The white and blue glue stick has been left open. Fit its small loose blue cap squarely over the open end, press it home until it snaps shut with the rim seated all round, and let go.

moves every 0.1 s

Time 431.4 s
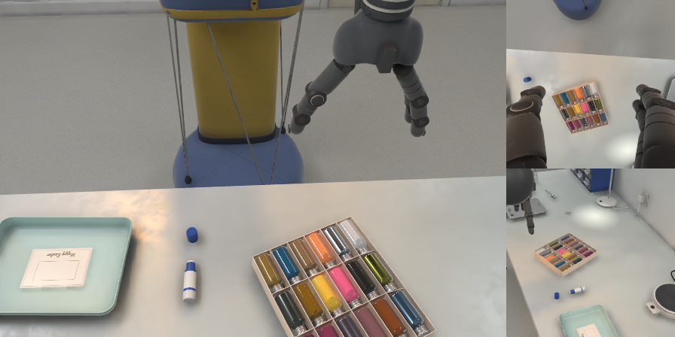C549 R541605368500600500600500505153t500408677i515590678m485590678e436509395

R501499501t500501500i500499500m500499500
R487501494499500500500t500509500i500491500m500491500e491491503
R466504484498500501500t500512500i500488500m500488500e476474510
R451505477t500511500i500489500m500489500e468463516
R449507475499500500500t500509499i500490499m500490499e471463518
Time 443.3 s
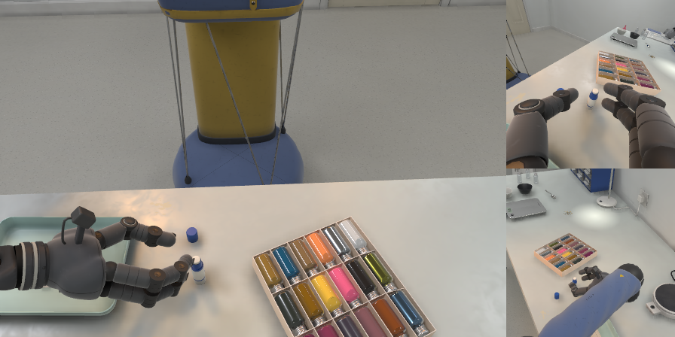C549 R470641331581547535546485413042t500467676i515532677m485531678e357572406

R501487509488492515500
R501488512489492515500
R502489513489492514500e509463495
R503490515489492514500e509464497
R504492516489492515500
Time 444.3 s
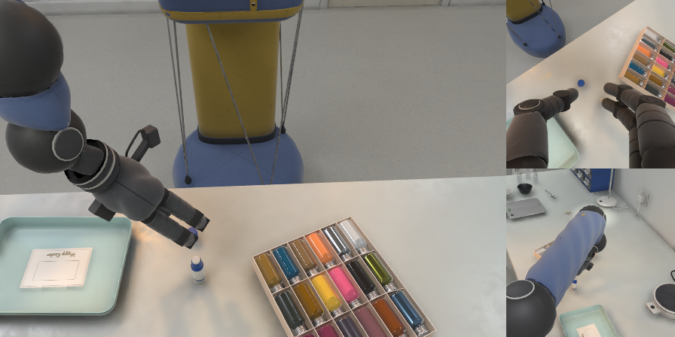C549 R471636345534591522577486437042t500467676i515532677m485531678e364539404

R508507517489493514500e522473494
R507509516489493515500e525466495
R505510515488492514500e528472494
R504513513489492514500e526485493
R503512509491494511500e523492493
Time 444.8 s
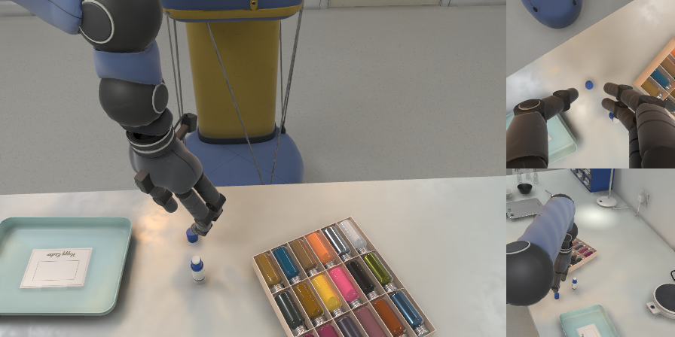C549 R473642352508599506587496451042t500467676i515532677m485531678e376526401

R503511506493496508500
R501508503496498505500
R501505502
R501502501
hold
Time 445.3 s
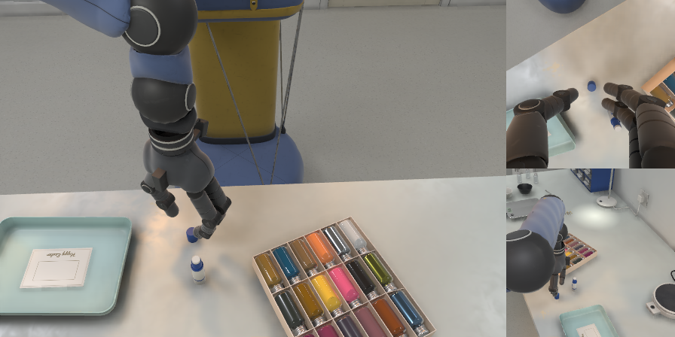C549 R473646353500600500589500454042t500467676i515532677m485531678e381525399

hold
R500499502
hold
hold
hold
R501511502t500504500i500496500m500496500
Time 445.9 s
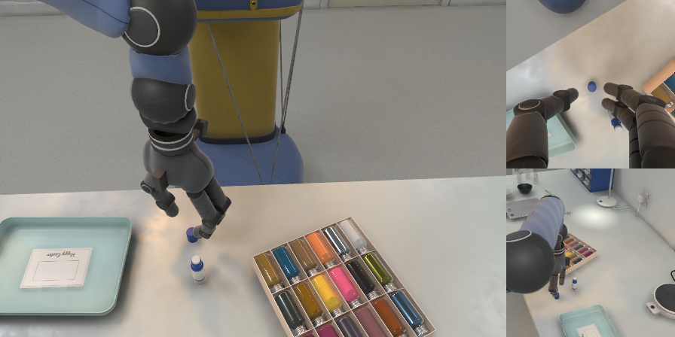C549 R473646354500600500589500454042t500467676i515532677m485531678e381525399

R500523502
R499525502
R500517502t500501500i500500501m500499500e500511497
R501509502t500505499i500497500m500496499e501507498
R502505501t500501500i500500501m500499500e500504499
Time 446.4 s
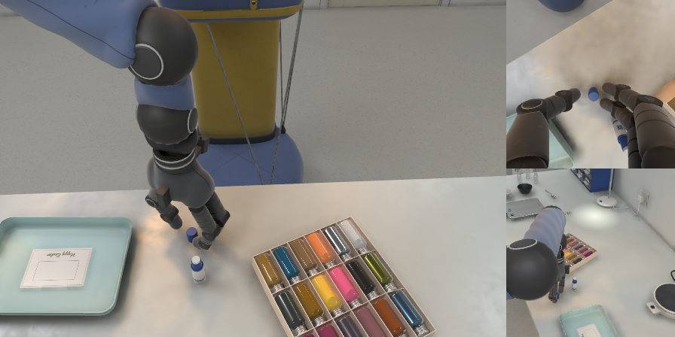C549 R473656354500600500589500454035t500471676i515529678m485527678e382531397

R501502501t500505499i500496499m500496499
Rt500498501i500499500m500501501
R500499501
Rt500503501i500496501m500497501
Rm500495500
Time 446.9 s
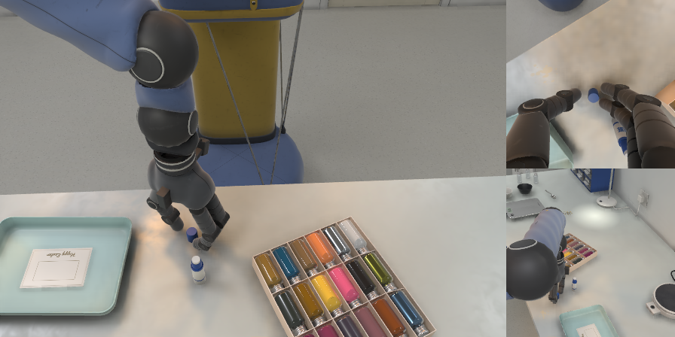C549 R473657354500600500589500454032t500472677i515526678m485526678e382531397

Rt500505500i500495500
Rt500505500i500494500m500494500
Rt500505500i500494500m500495500
Rt500505500i500495500m500495500
Rt500505500i500494500m500495500
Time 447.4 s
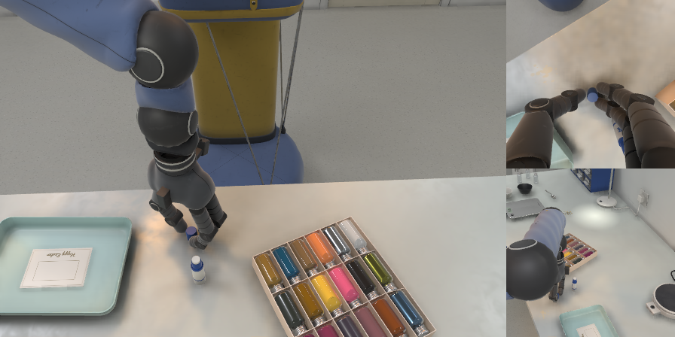C549 R473657354500600500589500454015t500481677i515518678m485518678e382531397

Rt500505500i500494500m500495500
Rt500505500i500494500m500495500
Rt500502499i500498499m500498499
Rt500507496i500495497m500494497
Rt500512494i500491495m500491495
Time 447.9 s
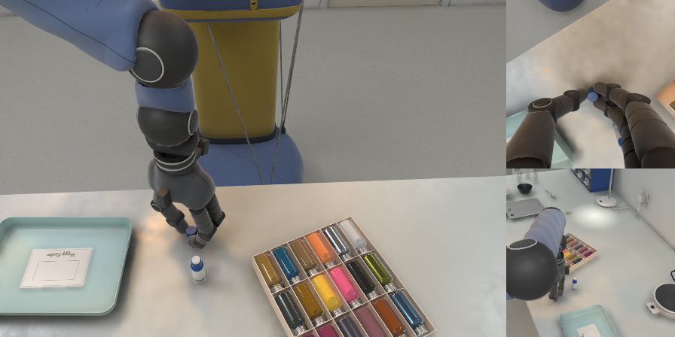C549 R473657354500600500589500454009t500483677i515514678m485515678e382531397

Rt500514494i500490496m500490496
Rt500512495m500489496
Ri500494498
hold
hold
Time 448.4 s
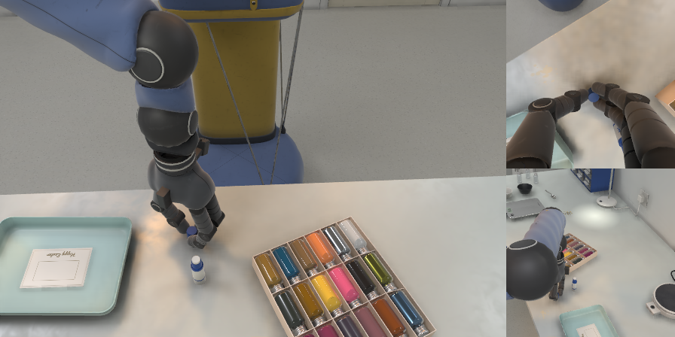C549 R473657354500600500589500454005t500486675i515511677m485515678e382532397

R500478501498499501500
R500458501496499502500
R503448499491500504500e506460509
R507455496486500507500e523448509
R510465488483500509500e533453506
